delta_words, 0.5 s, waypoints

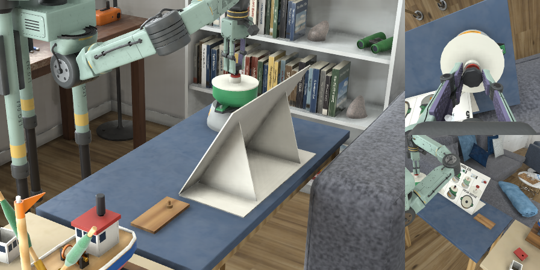R 110 666 1969, 0 100 0, 77 0 64, 34. Base. Camera 862, 1 42 91, 100 -1 0

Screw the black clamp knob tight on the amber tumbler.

R right 3 up 1 near 1 cw 47 close 34
